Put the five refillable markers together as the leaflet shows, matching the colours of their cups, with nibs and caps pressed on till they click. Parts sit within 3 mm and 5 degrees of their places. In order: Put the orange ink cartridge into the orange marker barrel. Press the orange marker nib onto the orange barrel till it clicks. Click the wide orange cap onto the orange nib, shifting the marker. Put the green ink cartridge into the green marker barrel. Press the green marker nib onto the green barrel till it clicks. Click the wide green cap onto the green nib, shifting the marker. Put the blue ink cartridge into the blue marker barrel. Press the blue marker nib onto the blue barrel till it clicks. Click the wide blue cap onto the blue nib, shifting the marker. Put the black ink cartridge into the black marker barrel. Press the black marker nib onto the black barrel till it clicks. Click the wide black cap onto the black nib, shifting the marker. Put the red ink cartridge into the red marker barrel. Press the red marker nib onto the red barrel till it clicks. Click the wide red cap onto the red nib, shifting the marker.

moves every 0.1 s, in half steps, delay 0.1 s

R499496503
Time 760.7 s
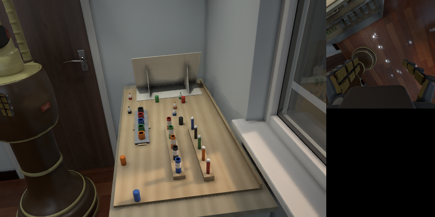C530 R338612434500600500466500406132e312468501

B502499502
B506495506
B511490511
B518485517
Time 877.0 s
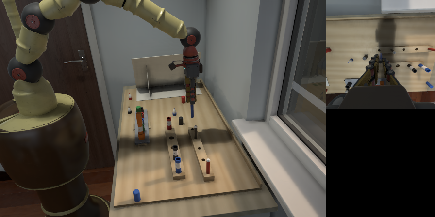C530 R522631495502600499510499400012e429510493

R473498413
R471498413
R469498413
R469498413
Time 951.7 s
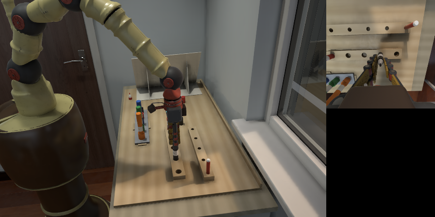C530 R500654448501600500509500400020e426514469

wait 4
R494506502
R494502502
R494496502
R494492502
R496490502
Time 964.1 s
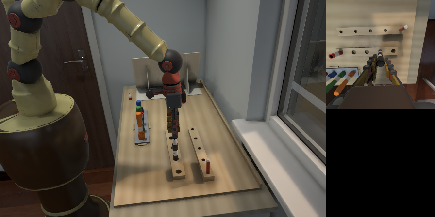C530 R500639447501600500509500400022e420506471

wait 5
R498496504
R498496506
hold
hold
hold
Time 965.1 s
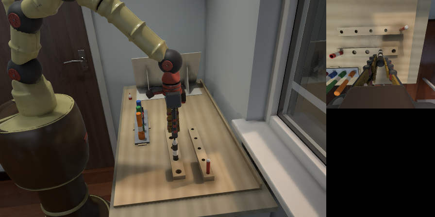C530 R500639448501600500509500400022e420506471

R496500502
R496506502
R496510502
R496512502
R498514502
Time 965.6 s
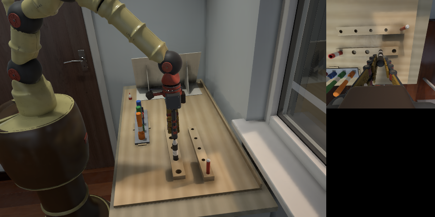C530 R500641448501600500509500400022e420507471

R498514502
R498514502
R496512502
R496510502
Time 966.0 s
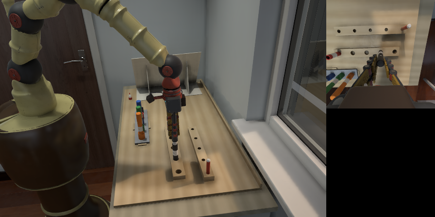C530 R500644448501600500509500400022e422508471

R498504500
R498502500
R498498502
hold
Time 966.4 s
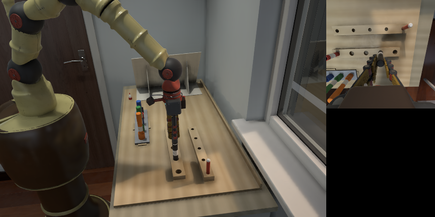C530 R500646448501600500509500400022e422509470

hold
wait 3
R498498502
R500500502
R500502502
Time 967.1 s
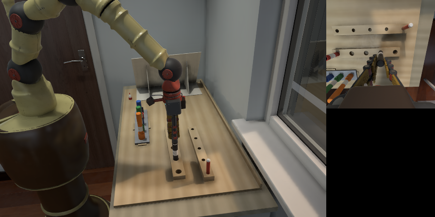C530 R500646448501600500509500400022e422509470

R498502502
R498502502
R498504502
R498504502
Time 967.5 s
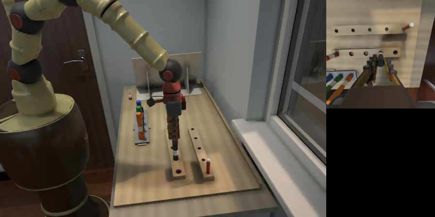C530 R500648448501600500509500400022e423510470

R496506502
R498508502
R498510502
hold
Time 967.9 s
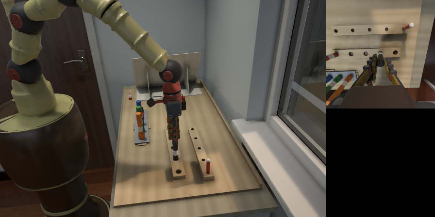C530 R500648448501600500509500400022e423510470

R496510502
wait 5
R496506502
R496500502
R496496502
R496490502
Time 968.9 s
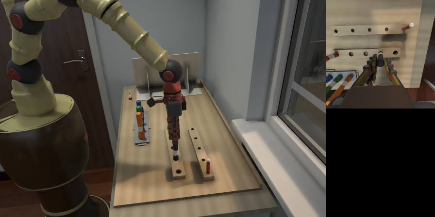C530 R500648448501600500509500400022e424511470

R496486502
R496482502
hold
hold
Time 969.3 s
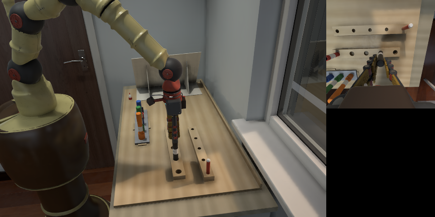C530 R500646448501600500509500400022e422509470

hold
hold
hold
hold
hold
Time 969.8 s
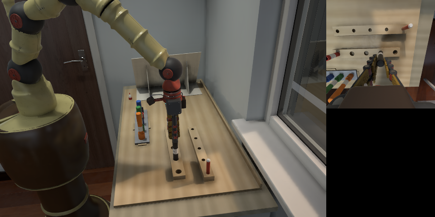C530 R500646448501600500509500400022e422509470

R498488502
R498480502
R498468502
R496458504
R492448510
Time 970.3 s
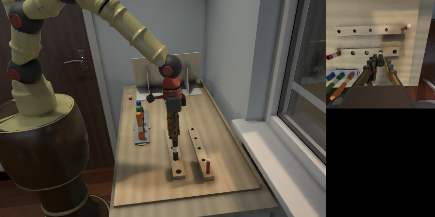C530 R500643448501600500509500400022e421508471

R483446521
R468460541
R458478558
R453490566
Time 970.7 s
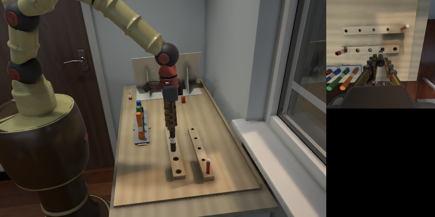C530 R497633452501600500509500400022e415501474

R453492566
R452494564
R453494566
R459494571
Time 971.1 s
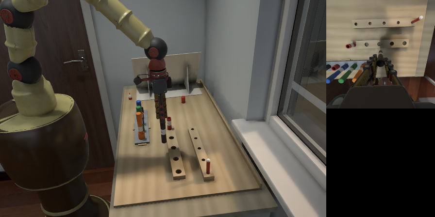C530 R487632466501600499509499400022e408496481

R467494573
R477496575
R483496575
R485498577
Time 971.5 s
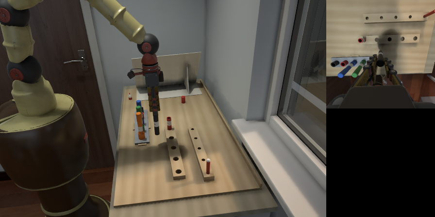C530 R480632481501600499509499400022e402493487

R487498578
R487496578
R487494578
R487496578
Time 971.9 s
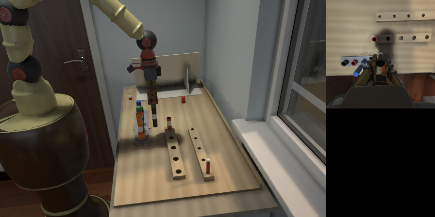C530 R478632498501600499509499400022e401492494

R487498576
R487498576
R487498576
R487496576
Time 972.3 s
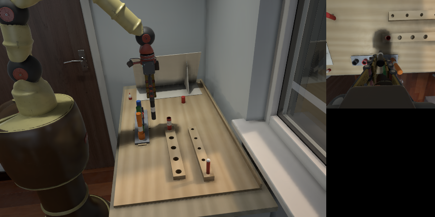C530 R476632514501600499509499400022e400492501

R485496575
R479496573
R469498569
R458498562
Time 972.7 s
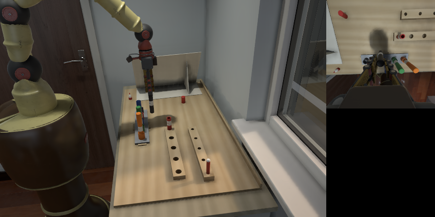C530 R473632531501600499509499400022e399492507

R448498556
R446498550
R450500544
R459504536
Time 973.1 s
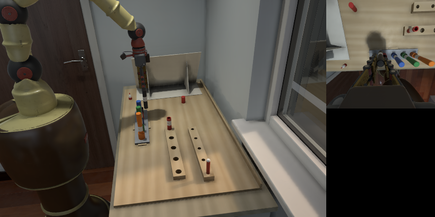C530 R463632543501600499509499400022e394491512

R467508527
R477506517
R486506509
R492502504
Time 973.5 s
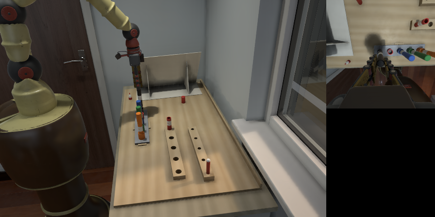C530 R456634550501600500509499400022e391490515

hold
hold
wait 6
R498498496
R498498494
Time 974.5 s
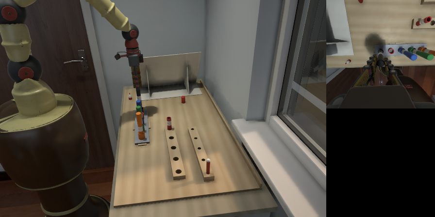C530 R455635551501600500509500400022e391491515

hold
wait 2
R498498498
R498500498
R498504498
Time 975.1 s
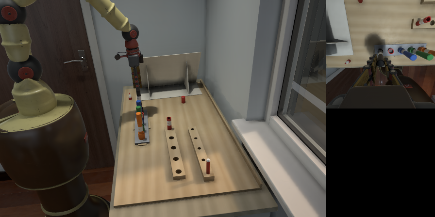C530 R455635550501600500509500400022e391491515

R498506498
R496508498
R496510498
R498512498
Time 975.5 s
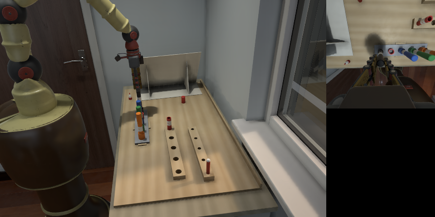C530 R455637550501600500509500400022e392491515

R498514498
R498516496
R498514496
R498512498
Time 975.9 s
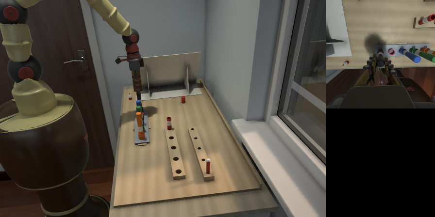C530 R455641550501600500509500400022e394493516

R498510498
R498508498
R498506496
R498504496
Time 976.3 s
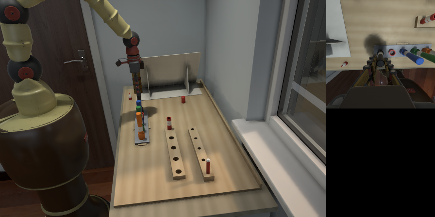C530 R455644550501600500509500400022e396494517

R498502498
R498500498
hold
hold
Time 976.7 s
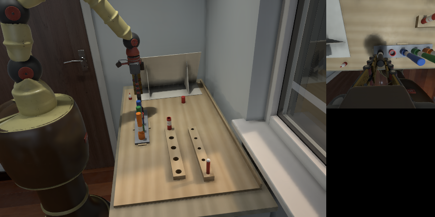C530 R455645550501600500509500400022e397495517

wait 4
R498496498500500500515
R498496498500500500512
hold
hold
hold
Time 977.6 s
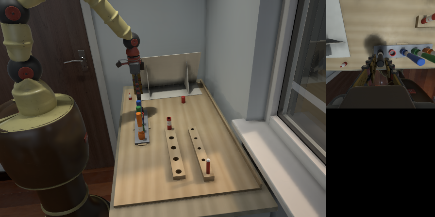C530 R455645550501600500509500400031e397495517

hold
hold
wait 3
R498490498
R498480498
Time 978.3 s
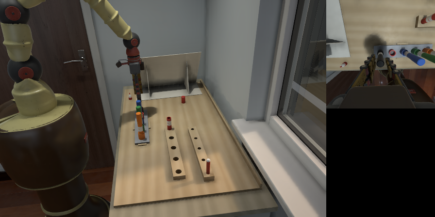C530 R455645550501600500509500400034e397495517

R498468498
R498458496
R500444492
R507436486
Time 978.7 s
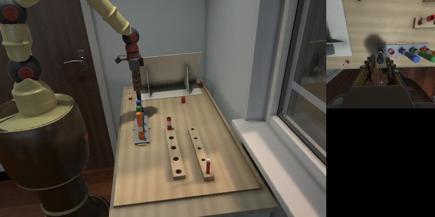C530 R455638550501600500509500400034e394492516

R519450463
R534470439
R543488422
R547498418
